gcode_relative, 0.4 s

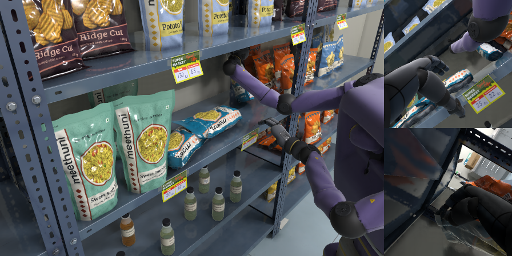R 508 -710 1219, 23 -94 27, -97 -24 -1, 0, tips 21 35 105, 26 42 108, 7 42 108. L 442 -255 967, 50 -68 -53, -33 41 -85, 83, tips 17 11 104, 26 -92 107, 7 -92 107. Camera 732 795 1547, 0 -89 -46, -100 0 -1

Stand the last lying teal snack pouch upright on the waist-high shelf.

T1 G91 G1 X27.4 Y-6.1 Z0.3 A0.0 B0.1 C6.0 S0.0
